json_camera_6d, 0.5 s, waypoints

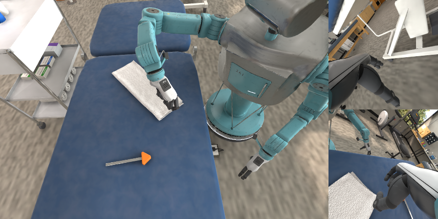R 9 -23 683, -8 50 86, 64 69 -34, 24, tips 16 19 106, 16 74 108, 6 44 74. L 455 322 902, 5 53 85, 68 -64 35, 96, tips 15 12 123, 21 -106 124, 4 -106 125. Camera 1402, -5 -53 -85
{"right": {"position": [0.009, -0.023, 0.683], "rotation": [0.761, -0.526, 0.380, 0.644, 0.685, -0.340], "gripper": 0.024, "thumb": [0.016, 0.019, 0.106], "index": [0.016, 0.074, 0.108], "middle": [0.006, 0.044, 0.074]}, "left": {"position": [0.455, 0.322, 0.902], "rotation": [-0.728, -0.561, 0.394, 0.684, -0.639, 0.352], "gripper": 0.096, "thumb": [0.015, 0.012, 0.123], "index": [0.021, -0.106, 0.124], "middle": [0.004, -0.106, 0.125]}}

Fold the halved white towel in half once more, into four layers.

{"right": {"position": [0.030, 0.005, 0.763], "rotation": [0.761, -0.526, 0.379, 0.644, 0.686, -0.340], "gripper": 0.025, "thumb": [0.016, 0.019, 0.107], "index": [0.016, 0.075, 0.108], "middle": [0.006, 0.044, 0.074]}, "left": {"position": [0.455, 0.322, 0.903], "rotation": [-0.728, -0.561, 0.394, 0.684, -0.640, 0.351], "gripper": 0.096, "thumb": [0.015, 0.012, 0.123], "index": [0.021, -0.106, 0.124], "middle": [0.004, -0.106, 0.125]}}
